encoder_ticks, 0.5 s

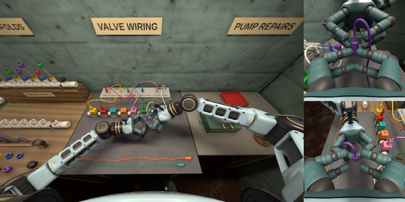R joints 64 48 -81 116 104 -43 48, 383 25 143, -8 80 -59, 100 7 -3, 22, tips 19 -19 109, 19 19 109, -19 19 109, -19 -19 109. L joints 3 44 -36 112 128 -38 -5, 388 13 120, 19 -98 -4, -98 -19 -2, 3, tips 19 10 109, 19 -9 109, -19 -5 106, -19 5 106. Torso joints 693. Base. Head 0 49. Camera 131 0 591, 66 0 -75, 0 -100 0
2777,2593,1124,3367,3232,1555,2595,22,19,-19,109,19,19,109,-19,19,109,-19,-19,109,2084,2544,1638,3318,3500,1612,1995,3,19,10,109,19,-9,109,-19,-5,106,-19,5,106,693,0,0,2048,2047,2602

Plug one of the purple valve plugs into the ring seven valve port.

2948,2520,1030,3435,2980,1409,3057,22,19,-19,109,19,19,109,-19,19,109,-19,-19,109,2085,2545,1638,3319,3499,1613,1997,0,19,-5,96,19,12,88,-19,11,91,-19,-11,91,693,0,0,2048,2047,2602
